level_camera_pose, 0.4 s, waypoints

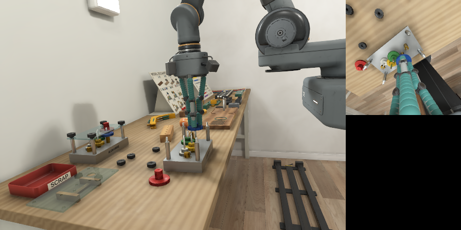R 52 155 667, 0 100 -1, 21 0 98, 15. Base. Camera 1062, -2 19 98, 100 8 0
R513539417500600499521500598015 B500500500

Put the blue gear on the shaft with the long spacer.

R513539417500600500521500598000
